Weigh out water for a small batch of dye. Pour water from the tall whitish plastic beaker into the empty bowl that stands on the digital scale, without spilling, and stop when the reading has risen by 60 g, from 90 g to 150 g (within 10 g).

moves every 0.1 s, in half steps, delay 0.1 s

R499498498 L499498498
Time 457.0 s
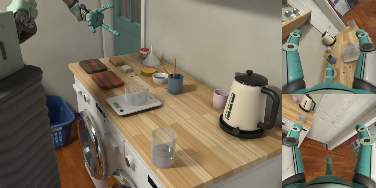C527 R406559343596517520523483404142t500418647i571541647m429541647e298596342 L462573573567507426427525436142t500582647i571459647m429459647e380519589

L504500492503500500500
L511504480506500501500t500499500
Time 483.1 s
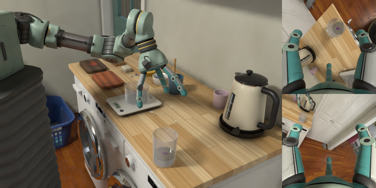C527 R406560342596517520523483404142t500418647i571541647m429541647e298596342 L520602446532591472410520462142t500582646i571459647m429459647e474586515

hold
hold
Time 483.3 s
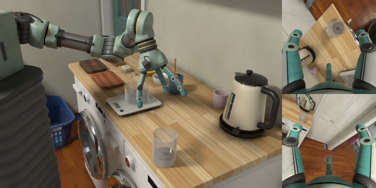C527 R406560342596517520523483404142t500418647i571541647m429541647e298596342 L520602446532591472410520462142t500582646i571459647m429459647e474586515

hold
hold
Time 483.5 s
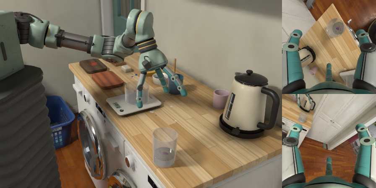C527 R406560342596517520523483404142t500418647i571541647m429541647e298596342 L520602446532591472410520462142t500582646i571459647m429459647e474586515

hold
hold
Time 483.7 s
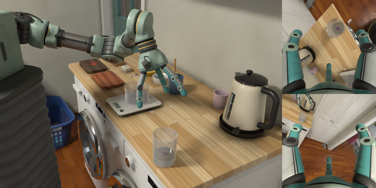C527 R406560342596517520523483404142t500418647i571541647m429541647e298596342 L520602446532591472410520462142t500582646i571459647m429459647e474586515

done
